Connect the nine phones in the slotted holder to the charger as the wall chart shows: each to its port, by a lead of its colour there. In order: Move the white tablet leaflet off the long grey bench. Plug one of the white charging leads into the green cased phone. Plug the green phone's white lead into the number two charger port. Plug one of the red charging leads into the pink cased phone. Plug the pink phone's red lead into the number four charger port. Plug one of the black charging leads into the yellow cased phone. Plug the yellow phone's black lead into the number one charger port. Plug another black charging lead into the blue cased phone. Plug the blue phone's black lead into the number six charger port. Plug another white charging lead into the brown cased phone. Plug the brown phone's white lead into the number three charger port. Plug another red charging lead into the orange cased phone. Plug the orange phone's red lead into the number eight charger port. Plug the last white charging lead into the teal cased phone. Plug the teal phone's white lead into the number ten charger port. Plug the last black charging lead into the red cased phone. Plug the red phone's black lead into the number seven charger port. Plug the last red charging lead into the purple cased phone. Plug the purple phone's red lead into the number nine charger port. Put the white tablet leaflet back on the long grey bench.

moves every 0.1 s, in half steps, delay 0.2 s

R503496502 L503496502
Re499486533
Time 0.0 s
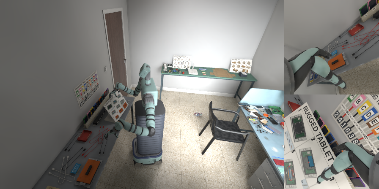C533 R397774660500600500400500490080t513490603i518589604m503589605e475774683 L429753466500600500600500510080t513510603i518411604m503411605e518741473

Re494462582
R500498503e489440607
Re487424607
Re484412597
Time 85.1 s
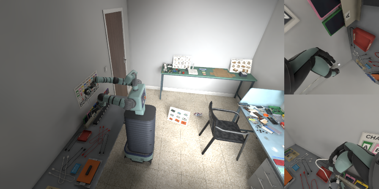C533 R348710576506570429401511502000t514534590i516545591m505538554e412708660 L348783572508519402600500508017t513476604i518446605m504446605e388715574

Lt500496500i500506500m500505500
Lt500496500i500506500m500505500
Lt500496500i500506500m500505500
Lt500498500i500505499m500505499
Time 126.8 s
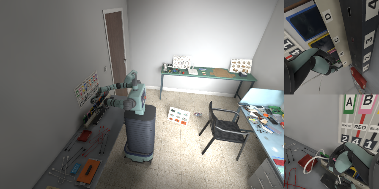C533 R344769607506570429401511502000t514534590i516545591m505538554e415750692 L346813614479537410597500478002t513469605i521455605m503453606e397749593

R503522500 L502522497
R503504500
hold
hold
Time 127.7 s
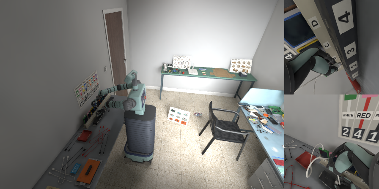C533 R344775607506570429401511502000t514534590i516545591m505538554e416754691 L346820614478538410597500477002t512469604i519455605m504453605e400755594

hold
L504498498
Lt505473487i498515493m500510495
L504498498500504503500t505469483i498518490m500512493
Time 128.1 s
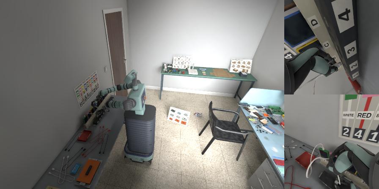C533 R344775607506570429401511502000t514534590i516545591m505538554e416754691 L345820613478538410597500477002t512469604i519455605m504453605e400755594

R501496498 L504502498500506503500i499519490
L504504498500504503500t505469483i501520490
L504504498t504469483m500510495
L504506498502500504500
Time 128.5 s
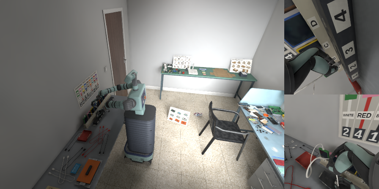C533 R344775607506570429401511502000t514534590i516545591m505538554e416754691 L346821613475537411597502474001t514468604i517454605m505454605e400755593

L504508498502500507500
hold
hold
hold
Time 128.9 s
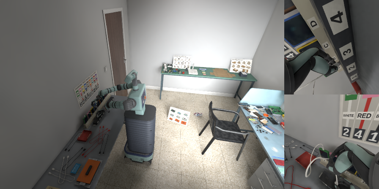C533 R344775607506570429401510502000t514534590i516545591m505538554e416754691 L346821613474537411596506474001t513468604i518453605m505454605e401757594

L503500500
L503494500
L502490497
L502488497
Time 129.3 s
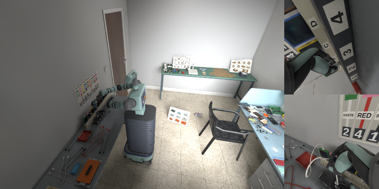C533 R344775607506570429401511502000t514534590i516545591m505538554e416754691 L346821614474537411596506474002t514468604i518454605m505454605e400756594

hold
hold
hold
hold
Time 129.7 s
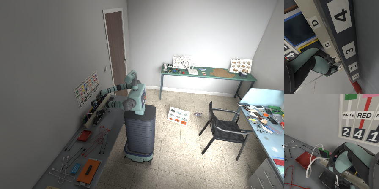C533 R344775607506570429401511502000t514534590i516545591m505538554e416753691 L346820613474537411596505474002t514468604i518454605m505454605e399755593

L503496500497502485500m499511494
L503494500494506472500
L501494498496504479500
hold
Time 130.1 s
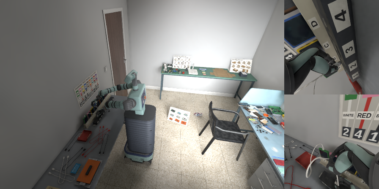C533 R344775607506570429401511502000t514534590i516545591m505538554e416754691 L346820614476538411596494472002t514468604i518454605m506454605e398753592

hold
hold
L505498497
L508500496501500498500
L507500495
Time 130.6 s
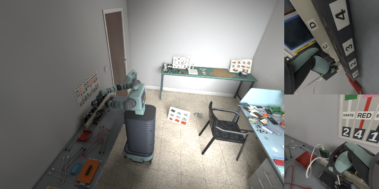C533 R344775607506570429401511502000t514534590i516545591m505538554e416754691 L346820613477538410595491472002t515468604i518454605m506454605e397753591

hold
L502500497
L503504500502500501500t504469483m498512494
L503506500502500504500
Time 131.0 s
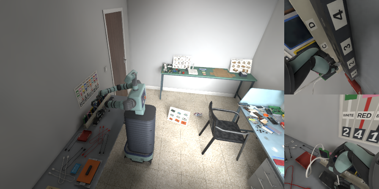C533 R344775607506570429401511502000t514534590i516545591m505538554e416753691 L346821613477539411595490472002t515468604i518454605m506454605e397753591

L502506497502500507500
L502506497
hold
hold
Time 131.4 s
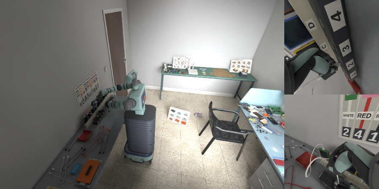C533 R344775607506570429401510502000t514534590i516545591m505538554e416753691 L346821613476539411596494471001t513468604i518454605m504454605e398754591

L502498497
L504492498
L503490500
L501488498
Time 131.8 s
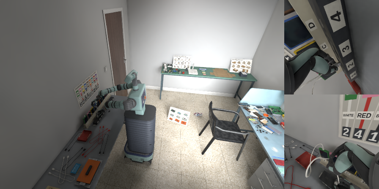C533 R344775607506570429401511502000t514534590i516545591m505538554e416754691 L346821613476539411596494471002t513468604i518454605m504454605e397753591

hold
L504492498
hold
hold
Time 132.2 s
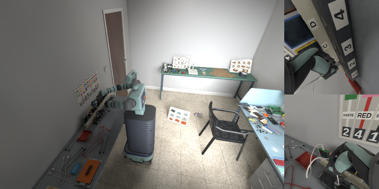C533 R344775607506570429401511502000t514534590i516545591m505538554e416753691 L346820613476539411596494471001t514468604i518454605m504454605e397752591

L500500500498502499500
L500502503500502497500
L502504501500502497500
L504506498
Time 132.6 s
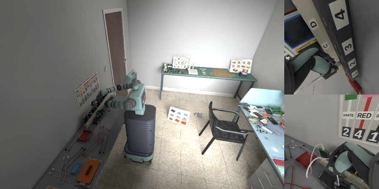C533 R344775607506570429401511502000t514534590i516545591m505538554e416754691 L346820613476539411595493471001t514468604i518454605m504454605e397753591

L504506498502500504500
L504506498502500507500
L504506498502500504500
hold
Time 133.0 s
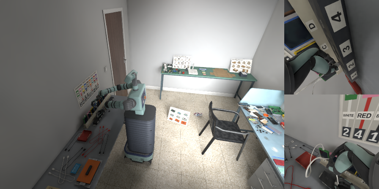C533 R344775607506570429401510502000t514534590i516545591m505538554e416753691 L346821613475539411595495470001t513468604i518454605m504454605e398754591

hold
L504498498e501494506
L503492500
L503490500
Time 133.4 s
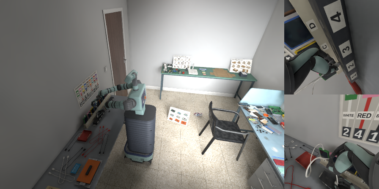C533 R344775607506570429401511502000t514534590i516545591m505538554e416754691 L346822613474539412595496470001t513468604i517454605m504454605e398753592

L504488498
L504490498
hold
hold
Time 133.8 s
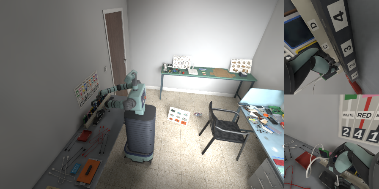C533 R344775607506570429401511502000t514534590i516545591m505538554e416753691 L346820614474539412595495470001t514468604i518454605m504454605e397752591

L501496498
hold
L498498496500500497500
L497500495499500494500
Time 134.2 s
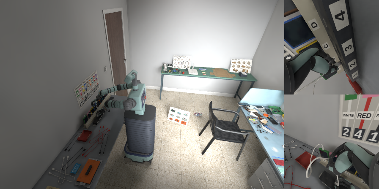C533 R344775607506570429401511502000t514534590i516545591m505538554e416753691 L346820613474539412595495470001t514468604i518454605m504454605e397752591

L499498494
L501498496
L501500498
L503504500
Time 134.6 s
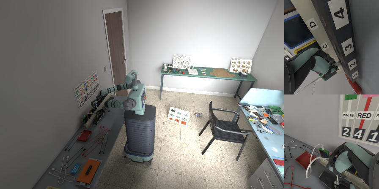C533 R344775607506570429401511502000t514534590i516545591m505538554e416753691 L345821613475539411595493470001t514468604i518454605m504455605e397752591

L504506498500500503500
L502506497502500507500
L502504497
hold
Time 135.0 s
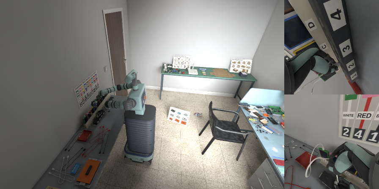C533 R344775607506570429401511502000t514534590i516545591m505538554e416753691 L345822613474539412595495470001t513468604i518454605m504454605e398754591

hold
hold
L502504497500500503500
L502508497
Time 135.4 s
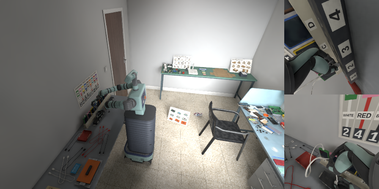C533 R344775607506570429401511502000t514534590i516545591m505538554e416753691 L345822613474539412595496470001t513468604i518454605m504454605e398754591

L504510495
L504510495
L504512495
L502512494
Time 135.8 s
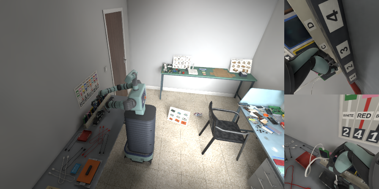C533 R344775607506570429401511502000t514534590i516545591m505538554e416753691 L346823613473539412595498470001t513468604i518454605m504454606e399755592

hold
hold
L502508494
hold
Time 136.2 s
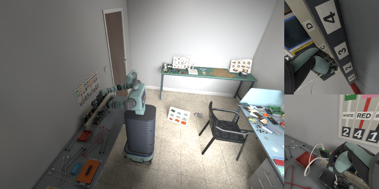C533 R344775607506570429401510502000t514534590i516545591m505538554e416753691 L346824613473538412595498470001t512468604i517454605m504454606e399756592

L502506494t505476489i499515493m500509495
L502502497t502491497i500505498m500503498
L500496500t500501500i500499500m501500500
L500496500t500501500i500499500m501499500
L502494501t500501500i500498500m500498500
